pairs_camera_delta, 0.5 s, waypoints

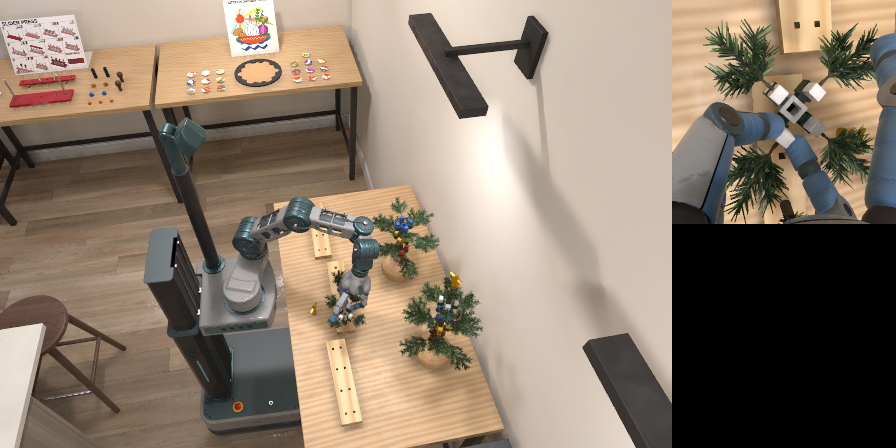R 49 292 1746, -20 79 57, -78 -48 40, 8, tips 0 -13 157, 97 0 156, 0 14 157, -98 0 155. Base. Camera 1665, -1 -63 -77

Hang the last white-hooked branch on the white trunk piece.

position x=-1 y=+8 z=+8 rotation rx=+0.0 ry=+0.1 rz=+0.0 grip=-8 thumb thumb_x=+0 thumb_y=+11 thumb_z=-6 index index_x=+0 index_y=+0 index_z=+0 middle middle_x=+0 middle_y=-18 middle_z=-10 ring ring_x=+0 ring_y=+0 ring_z=+0 | base forward=+0 left=+0 turn_left=+0.0
